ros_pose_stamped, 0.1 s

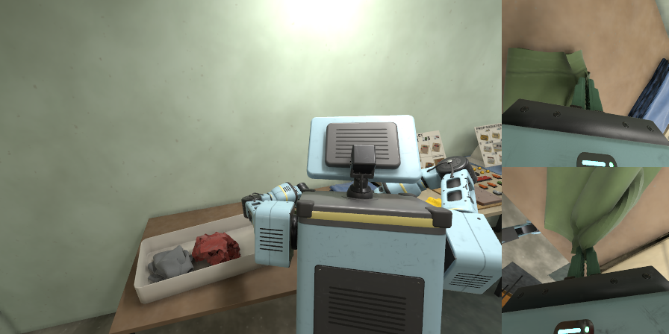R 404 -99 101, 0 0 -100, 100 9 0, 6. L 643 194 75, 48 0 -88, 67 -64 36, 4. Base. Camera -587 117 906, 88 27 -40, 25 -96 -9
right_pose: {position: {x: 0.4039, y: -0.0993, z: 0.1014}, orientation: {x: -0.676, y: -0.737, z: -0.002, w: 0.000}}
right_gripper: {position: 0.0062}
left_pose: {position: {x: 0.6425, y: 0.1935, z: 0.0752}, orientation: {x: 0.879, y: 0.409, z: 0.223, w: 0.104}}
left_gripper: {position: 0.0042}
base: {forward: 0.0000, left: 0.0000, turn_left: 0.000}

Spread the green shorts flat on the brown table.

right_pose: {position: {x: 0.4212, y: -0.1143, z: 0.0777}, orientation: {x: -0.695, y: -0.719, z: -0.002, w: 0.000}}
right_gripper: {position: 0.0054}
left_pose: {position: {x: 0.6566, y: 0.1849, z: 0.0620}, orientation: {x: 0.874, y: 0.418, z: 0.224, w: 0.108}}
left_gripper: {position: 0.0025}
base: {forward: 0.0001, left: -0.0001, turn_left: 0.000}
